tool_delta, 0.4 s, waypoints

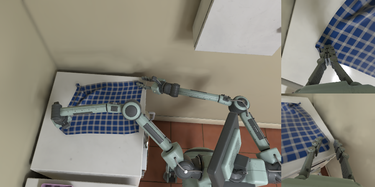R 49 1178 703, -69 51 51, 59 0 81, 42. L -365 1201 425, -7 99 9, 80 0 60, 0. Camera 2070, 3 88 47, 100 -3 0

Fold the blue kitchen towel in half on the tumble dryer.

R499495508490501506500 L500500503500500500500
